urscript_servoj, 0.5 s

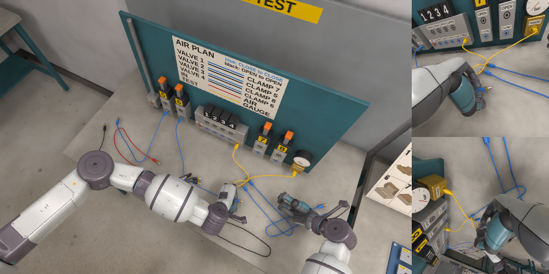R joints 92 60 -57 65 124 -80 97, 832 -434 931, 20 98 -4, 1 -4 -100, 9, tips 24 37 133, 26 79 136, 9 55 93. L joints 113 -2 -101 83 41 -82 127, 769 -287 801, 16 -26 -95, -89 -46 -2, 0, tips 24 -42 132, 27 -71 135, 9 -54 85. Torso joints 376. Base. Camera 468 -347 1949, 40 25 -88, 49 -87 -3
servoj([1.6020, 1.0462, -0.9885, 1.1292, 2.1669, -1.3992, 1.6992]) # right
rq_move(236) # right
set_thumb([0.024, 0.037, 0.133]) # right
set_index([0.026, 0.079, 0.136]) # right
set_middle([0.009, 0.055, 0.093]) # right
servoj([1.9711, -0.0275, -1.7704, 1.4408, 0.7089, -1.4309, 2.2078]) # left
rq_move(255) # left
set_thumb([0.024, -0.042, 0.132]) # left
set_index([0.027, -0.071, 0.135]) # left
set_middle([0.009, -0.054, 0.085]) # left
set_torso([0.376])
set_base([0.000, 0.000, 0.0000])

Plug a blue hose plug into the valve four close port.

set_index([0.026, 0.080, 0.135]) # right
servoj([1.9912, -0.0225, -1.7472, 1.4543, 0.7263, -1.4511, 2.1919]) # left
rq_move(254) # left
set_thumb([0.024, -0.044, 0.132]) # left
set_index([0.027, -0.070, 0.134]) # left
set_middle([0.009, -0.055, 0.084]) # left
set_base([0.000, 0.000, 0.0002])
